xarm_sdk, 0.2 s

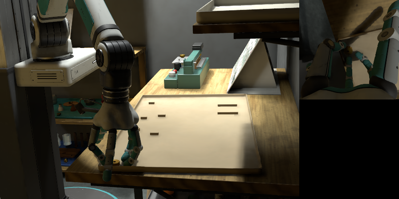R 447 -493 20, -6 -3 -100, 90 44 -7, 36, tips 0 -26 147, 111 -36 131, 15 21 146, -15 21 146, -113 -37 129. Base. Camera 762 -1355 438, -24 93 -29, 97 23 -6
arm.set_servo_cartesian([447.3, -493.2, 19.9, -176.1, -0.1, 116.1])
arm.set_gripper_position(192)
arm.move_thumb(0.0, -26.0, 146.5)
arm.move_index(110.7, -35.5, 131.3)
arm.move_middle(15.2, 20.8, 146.3)
arm.move_ring(-14.8, 21.0, 146.3)
arm.move_little(-113.0, -37.1, 128.9)
base.move(0.0, 0.0, 0.0)

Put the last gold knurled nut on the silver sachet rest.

arm.set_servo_cartesian([446.9, -492.6, 18.6, -176.0, -0.1, 116.2])
arm.set_gripper_position(189)
arm.move_thumb(0.0, -24.5, 146.5)
arm.move_index(113.9, -36.5, 128.0)
arm.move_middle(14.1, 19.8, 146.3)
arm.move_ring(-14.8, 20.9, 146.5)
arm.move_little(-113.0, -37.1, 129.1)
base.move(0.0, 0.1, 0.0)
